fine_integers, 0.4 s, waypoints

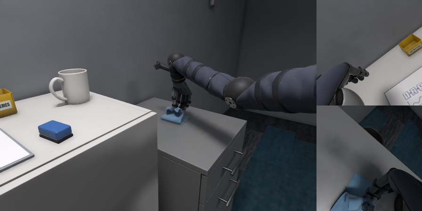R 621 -539 52, -1 37 -93, 3 -93 -37, 0, tips 15 42 122, 20 57 125, 4 55 124, -13 52 121, -28 54 109. L 580 246 447, 0 0 -100, -100 0 0, 96, tips 15 12 123, 21 -106 124, 4 -106 125, -13 -107 122, -28 -104 102. Camera 180 142 388, 58 -73 -37, -79 -62 -1
62121,-53888,5197,-27638,-437,58,0,1538,4187,12244,2050,5671,12501,375,5540,12399,-1263,5217,12147,-2768,5411,10890,57961,24586,44661,22229,-22199,-5,9600,1510,1198,12309,2107,-10566,12423,400,-10620,12530,-1252,-10689,12155,-2813,-10439,10221

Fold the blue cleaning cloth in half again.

62149,-54178,4981,-27550,-434,65,0,1665,5004,11930,2013,4998,12276,395,5470,12388,-1263,5210,12149,-2761,5407,10891,57961,24594,44657,22227,-22199,-6,9600,1510,1198,12309,2107,-10566,12423,400,-10620,12530,-1252,-10689,12155,-2813,-10439,10221
